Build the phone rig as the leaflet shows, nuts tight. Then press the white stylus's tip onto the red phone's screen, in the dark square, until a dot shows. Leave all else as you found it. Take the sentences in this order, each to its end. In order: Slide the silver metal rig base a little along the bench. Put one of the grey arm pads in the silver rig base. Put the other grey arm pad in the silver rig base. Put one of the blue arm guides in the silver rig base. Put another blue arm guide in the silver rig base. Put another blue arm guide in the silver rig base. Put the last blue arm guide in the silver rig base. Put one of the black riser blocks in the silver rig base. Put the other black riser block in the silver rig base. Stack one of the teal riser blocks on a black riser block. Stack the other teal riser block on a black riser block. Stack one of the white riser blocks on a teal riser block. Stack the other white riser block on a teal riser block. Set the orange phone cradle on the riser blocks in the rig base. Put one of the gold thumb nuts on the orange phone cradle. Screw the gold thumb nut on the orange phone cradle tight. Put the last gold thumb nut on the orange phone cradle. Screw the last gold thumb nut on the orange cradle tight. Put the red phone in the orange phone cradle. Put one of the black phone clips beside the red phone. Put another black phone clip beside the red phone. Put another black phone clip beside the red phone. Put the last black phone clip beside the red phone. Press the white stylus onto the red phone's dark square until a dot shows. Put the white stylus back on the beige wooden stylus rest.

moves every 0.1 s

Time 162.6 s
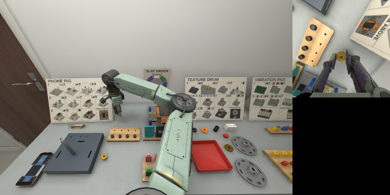C536 R461615369500600500445500583027e537570328 E500536

R560483524500477500500e535485480
R559484524500477500500e529482481
R561482526500477499500e526488482
R558483525500478499500e519489485
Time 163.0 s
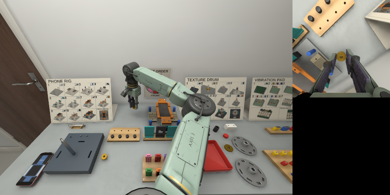C536 R485609379500600500422500562027e550565320 E500536

R558483526500478500500e517484484
R560482526501477500500e514485486
R561482526501477500500
R559484524501478499500
